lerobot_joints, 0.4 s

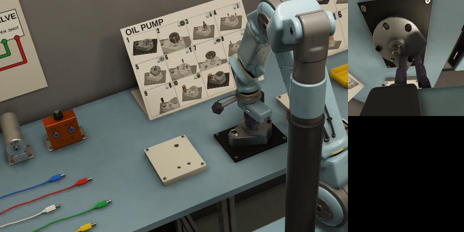R joints -17 17 -20 128 -1 42 63, 429 1 74, -1 0 -100, -99 -11 1, 16. Torso joints 437. Camera -518 540 972, 75 -25 -61, -40 -91 -12
{"j1.pos": -17.1, "j2.pos": 17.1, "j3.pos": -19.8, "j4.pos": 128.2, "j5.pos": -1.5, "j6.pos": 42.2, "j7.pos": 63.2, "grip.pos": 23, "t1.pos": 437.2}

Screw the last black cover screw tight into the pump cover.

{"j1.pos": -7.1, "j2.pos": 16.0, "j3.pos": -7.1, "j4.pos": 129.0, "j5.pos": -7.1, "j6.pos": 41.3, "j7.pos": 18.2, "grip.pos": 23, "t1.pos": 437.2}
